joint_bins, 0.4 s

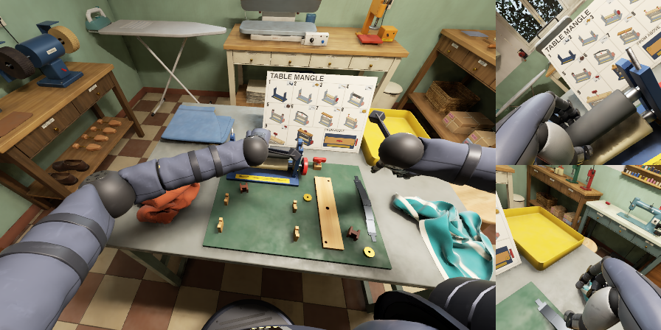R joints 110 86 -126 128 -141 94 -41, 428 -481 161, 31 -7 -95, 5 -100 9, 23, tips 15 20 124, 15 74 125, 7 44 74, -10 40 66, -21 39 60. L joints 69 2 -86 82 18 -66 71, 598 -154 124, 29 -9 -95, -89 33 -30, 34, tips 15 -21 124, 20 -71 126, 3 -71 126, -12 -71 121, -28 -67 109. Torso joints 705. Base. Camera 127 -15 613, 64 -12 -76, -18 -98 0

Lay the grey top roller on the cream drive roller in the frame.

128 128 128 128 128 128 128 63 128 128 128 128 128 128 128 128 128 128 128 128 128 128 128 122 127 126 123 122 133 130 53 127 145 138 128 118 131 127 122 131 128 126 129 128 127 128 128 128 128 128
